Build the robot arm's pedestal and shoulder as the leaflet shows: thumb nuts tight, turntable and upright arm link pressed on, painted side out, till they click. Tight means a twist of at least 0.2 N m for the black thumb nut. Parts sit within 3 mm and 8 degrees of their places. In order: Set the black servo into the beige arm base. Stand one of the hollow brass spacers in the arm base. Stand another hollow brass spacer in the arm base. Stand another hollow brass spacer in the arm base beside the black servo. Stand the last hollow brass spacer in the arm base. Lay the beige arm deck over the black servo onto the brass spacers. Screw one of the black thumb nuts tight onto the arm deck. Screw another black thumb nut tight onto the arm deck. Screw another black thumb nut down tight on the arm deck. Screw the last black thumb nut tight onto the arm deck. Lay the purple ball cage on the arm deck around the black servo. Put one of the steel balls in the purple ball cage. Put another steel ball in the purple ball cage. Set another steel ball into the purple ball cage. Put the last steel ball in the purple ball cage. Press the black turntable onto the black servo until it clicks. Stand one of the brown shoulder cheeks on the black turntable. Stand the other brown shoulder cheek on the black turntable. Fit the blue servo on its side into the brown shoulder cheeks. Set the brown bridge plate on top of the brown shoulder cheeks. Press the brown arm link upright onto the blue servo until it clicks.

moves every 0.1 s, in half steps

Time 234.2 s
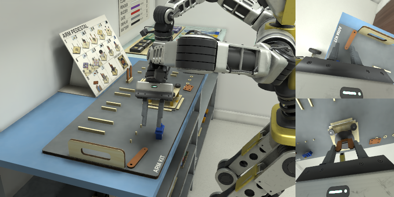C526 R517616539500600500532500595055e568544587 L505628454490582444401500517033e529559419

hold
hold
R500500500
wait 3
R499506502
R499514502500502500500
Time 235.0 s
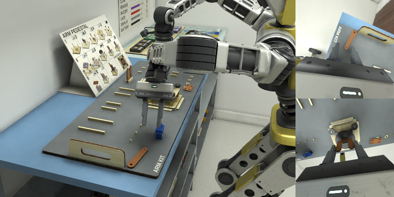C526 R517617539500600500532500595055e568545587 L505628454490582444401500517033e529559419

R500516500
R500510500
R500506500
hold
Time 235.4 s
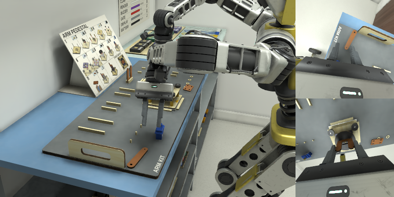C526 R517620539500600500533500595055e567546587 L505628454490582444401500517033e529559419

hold
hold
R498502499
R498504499
R500504500
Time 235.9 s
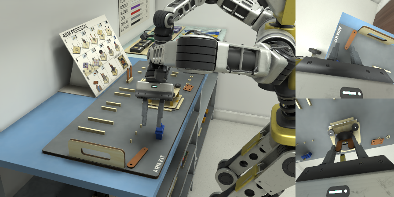C526 R517620538500600500533500595055e567546586 L505628454490582444401500517033e529559419

R500502500500500500515
hold
hold
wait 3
R500498500
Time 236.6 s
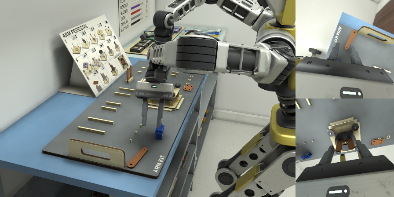C526 R517621538500600500533500595070e567546586 L505628454490582444401500517033e529559419

R500486500
R500472500
R497462503
R495462509
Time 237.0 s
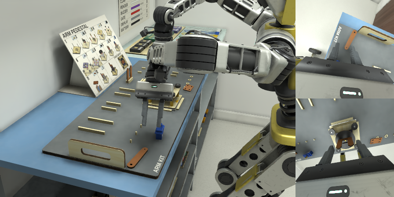C526 R517616539500600500533500595070e568544586 L505628454490582444401500517033e529559419

R482472530502500501500
R467486553502500504500
R449500580502500510500
R438510597504500514500
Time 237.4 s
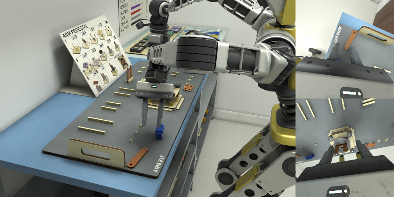C526 R512612547498600501532500595070e570545590 L505628454490582444401500517033e529559419

R431518604505500515500e502522525
R430524606505498515500e500524521
R431530604507498517500
R432534603507500517500
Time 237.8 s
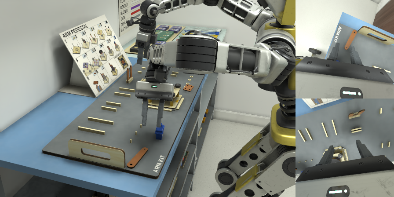C526 R495617572486599505532500595070e569550595 L505628454490582444401500517033e529559419

R437540591505500515500
R446542578505500512500
R463536552
R478526529502500504500
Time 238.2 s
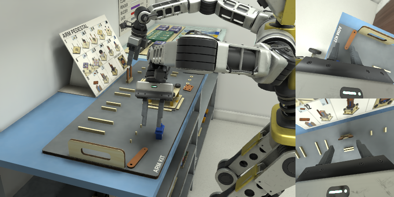C526 R484625588478597508532500595070e567560597 L505628454490582444401500517033e529559419

R489514509
hold
hold
hold
hold
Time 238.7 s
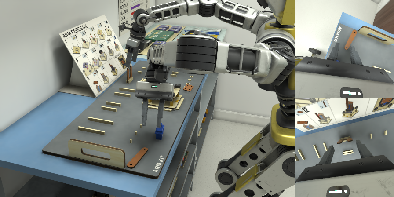C526 R483627590477597508532500595070e566561596 L505628454490582444401500517033e529559419

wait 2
R497508500
R493520502
R490532502
R492538503
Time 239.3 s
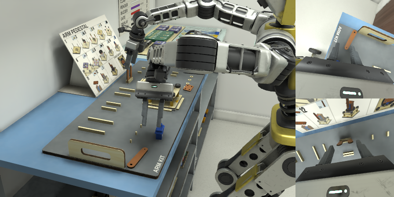C526 R482630590477597508532500595070e565564595 L505628454490582444401500517033e529559419

R493534502500498500500
R493524502
R496512502
R500504500500500500472
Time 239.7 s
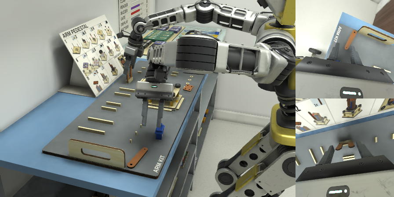C526 R481636590477597508531500595070e563568594 L505628454490582444401500517033e529559419

hold
hold
hold
R499498502
R499486502
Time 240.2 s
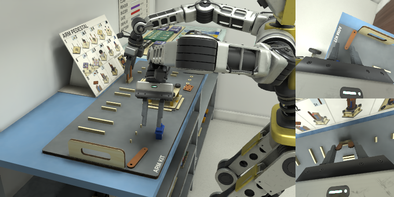C526 R481636590477597508531500595055e564568594 L505628454490582444401500517033e529559419

R500472500
R503458497
R508448491
R519434474
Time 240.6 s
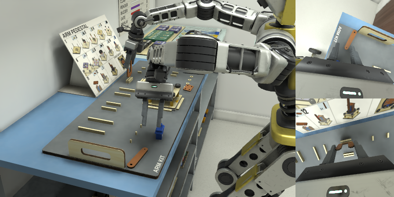C526 R481629590477597508531500595055e565563595 L505628454490582444401500517033e529559419

R532422457
R548420438
R560424425
R569434414e537428497
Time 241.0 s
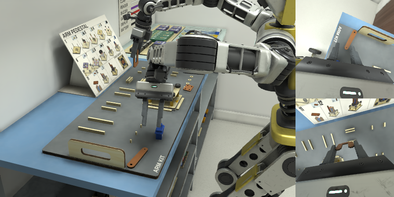C526 R491611577476597508531500595055e571549597 L505628454490582444401500517033e529559419

R571442408
R574452405
R575460404
R577470402
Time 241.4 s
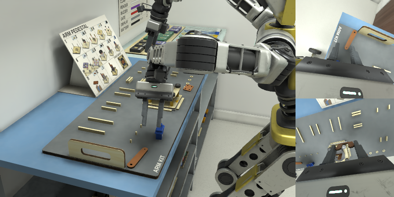C526 R506600558476597508531500595055e578537594 L505628454490582444401500517033e529559419

R577482402
R569500411
R554516428e505476467
R532528457e497490476
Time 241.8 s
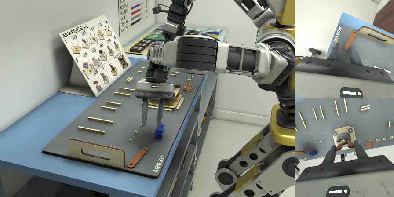C526 R521599539477597508531500595055e580530588 L505628454490582444401500517033e529560419

R511538481
R498558496
R493570502
R493560502
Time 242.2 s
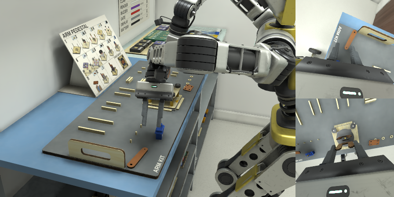C526 R522611537477597508531500595055e576533586 L505628454490582444401500517033e529559419

R496540502
R499520502
hold
hold
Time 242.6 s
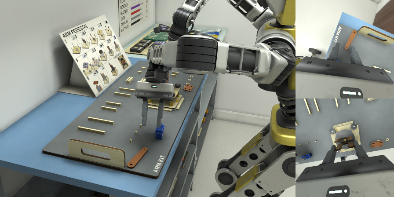C526 R521616537477597508531500595055e574535586 L505628454490582444401500517033e529559419

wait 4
R497506500500502500500
R497514500
R497516500
R500510500
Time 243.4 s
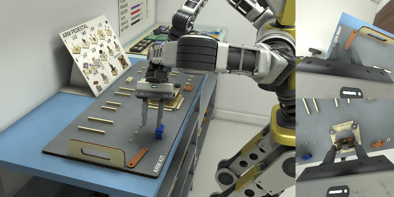C526 R521618537477597508532500595055e573536585 L505628454490582444401500517033e529560419

R500504500
R500502500
hold
hold
R500504500
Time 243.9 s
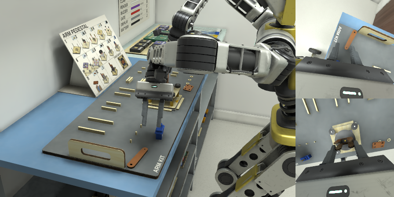C526 R521619537477597508532500595055e573536585 L505628454490582444401500517033e529559419

R500506500
R500506500
R500502500498502499515
hold
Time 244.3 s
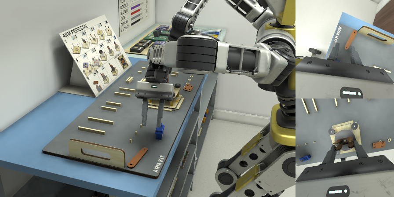C526 R521620537478597508532500595060e573536585 L505628454490582444401500517033e529560419

R500500500500500500500
hold
hold
hold
R500498500
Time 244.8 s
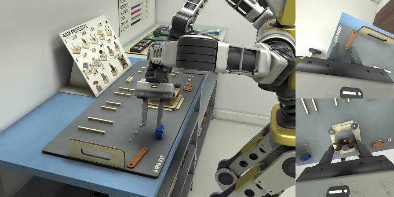C526 R521620537478597508532500595070e573536585 L505628454490582444401500517033e529559419

R501486498
R505472497 L500500503
R510464501 L505500512
R515464507 L511500528
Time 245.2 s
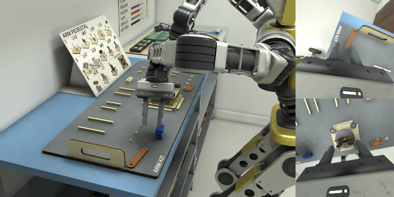C526 R522614537478597508532500595070e575534586 L506628455490582444401500517033e528559420

R526474528 L518498555
R538486554498502499504 L524500579
R553502583498502496500e555492571 L529504589
R564514600498504493500e567500584 L527506585
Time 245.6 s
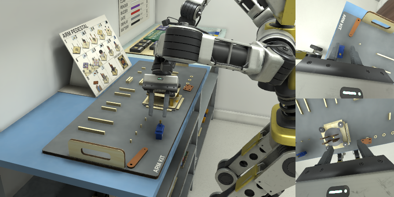C526 R531612551479598507533500594074e583532596 L511628472490582443401500517033e523558433

R570522606497504492500e574512588 L521510561500500500500
R570528606497504492500 L514514536
R569534604499504492500e579552595 L507510514
R566540604499504492503e579582598 L502504504
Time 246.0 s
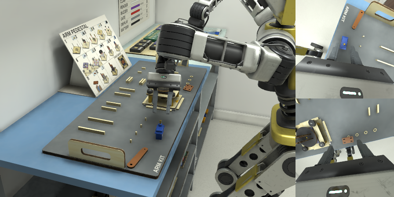C526 R546618573485599505536501593074e600538616 L514630478490582443401500517033e520559442

R559546596498504493500e580592585
R550548583500504494496e571584561
R532540554501502496500e547564538
R516530530e524544521
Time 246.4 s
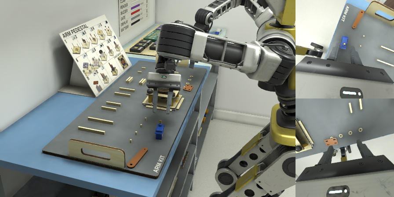C526 R555627588488599504538501593073e615555630 L514630479490582444401500517033e520559442

R504516514e508524509
R500506506
hold
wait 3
L500510494
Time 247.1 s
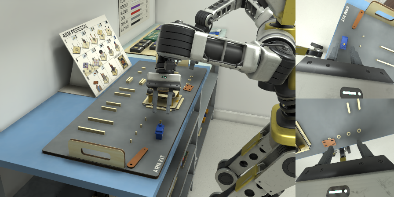C526 R556629589488599505538500593073e616558631 L514630479490582444401500517033e520559442

L498524487
L497534479
L495538475
L495536475e500510487
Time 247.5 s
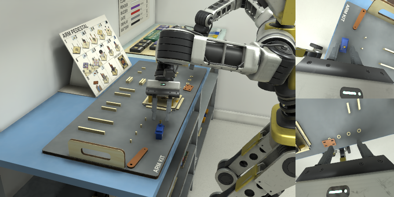C526 R556629589488599505538500593073e616558631 L513636475490582443401500517033e519562440

L497528479e501506493
L498514490e501504493
L500504497500500500475
hold
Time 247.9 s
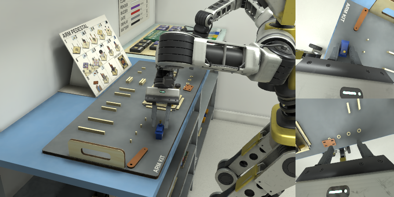C526 R556629589488599505538500593073e616558631 L513640472490582443401500517019e520563438

hold
hold
L500498500
L500488503
L500472506502498501500
